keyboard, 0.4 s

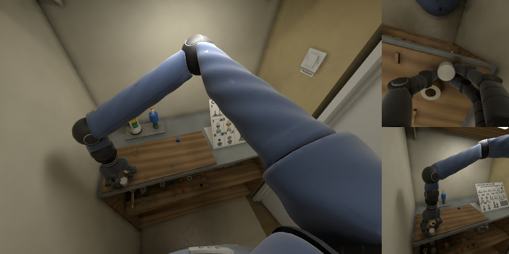R -334 687 331, -5 100 5, -89 -2 -46, 25, tips 0 -25 176, 15 26 178, -15 20 177. Camera 1541, 0 70 71, 100 0 0

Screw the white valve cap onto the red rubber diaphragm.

> r12 w1 q1 x16 thumb 0 1 0 index 0 -1 0
